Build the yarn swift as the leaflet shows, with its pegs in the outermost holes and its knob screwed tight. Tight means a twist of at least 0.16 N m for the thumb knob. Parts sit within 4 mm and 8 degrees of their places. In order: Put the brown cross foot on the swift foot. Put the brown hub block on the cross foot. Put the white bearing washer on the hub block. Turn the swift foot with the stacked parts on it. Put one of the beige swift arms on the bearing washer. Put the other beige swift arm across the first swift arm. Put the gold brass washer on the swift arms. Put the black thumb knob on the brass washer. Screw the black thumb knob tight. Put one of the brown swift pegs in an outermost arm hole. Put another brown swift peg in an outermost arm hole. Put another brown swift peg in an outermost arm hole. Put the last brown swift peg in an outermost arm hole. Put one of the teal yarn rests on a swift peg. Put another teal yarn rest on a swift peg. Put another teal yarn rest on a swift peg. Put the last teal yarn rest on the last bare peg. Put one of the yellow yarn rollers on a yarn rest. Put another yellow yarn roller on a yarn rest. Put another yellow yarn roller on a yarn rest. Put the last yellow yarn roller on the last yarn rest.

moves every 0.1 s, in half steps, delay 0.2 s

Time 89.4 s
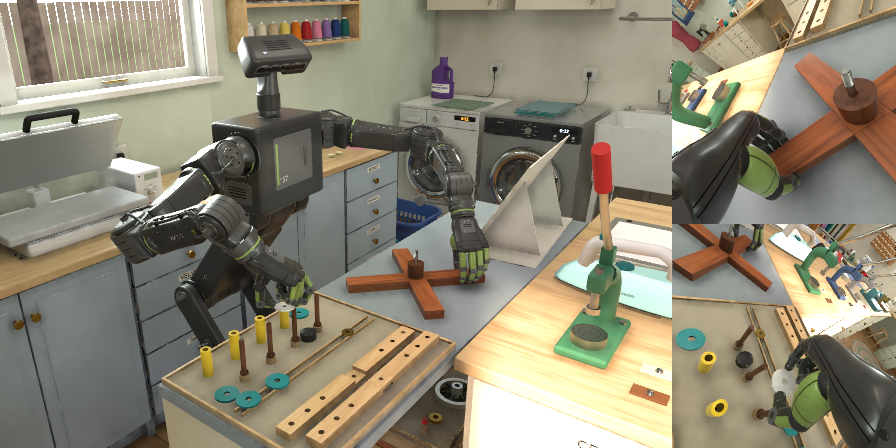C521 R473637494499600500600501507019t517523607i517569608m506545564r490542558l478541552e394614532 L574660574500600500489500599039t515481625i521428626m504426624r488428622l472430609e565600673

R541482546
R546488552
R549494555
R549496555
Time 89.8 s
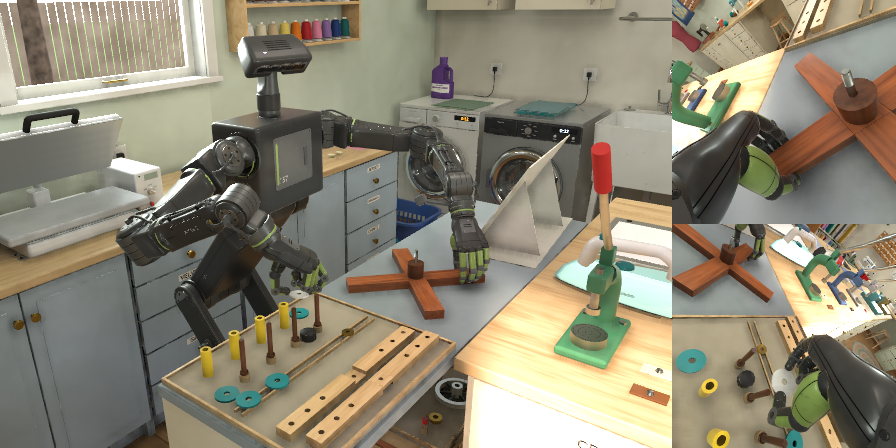C521 R480634501499600500600501507019t517523607i517569608m506545564r490542558l478541552e398615531 L574660574500600500489500599039t515481625i521428626m504426624r488428622l472430609e565600673

R551498555
R551500557502500498500
R551500557
R549500557
